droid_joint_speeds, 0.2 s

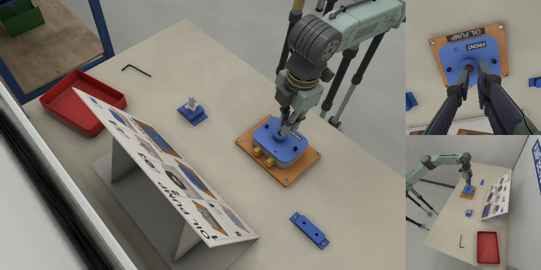R joints -68 108 85 67 -105 -101 9, 738 329 124, 0 0 -100, 19 98 0, 13. Torso joints 617. Base. Camera 1191 578 766, -36 -45 -82, -78 63 -1

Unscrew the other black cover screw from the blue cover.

[0.00, -0.10, -0.17, 0.10, 0.13, -0.09, 1.84, 0.89, 0.001, 0.000, 0.000, 0.00]
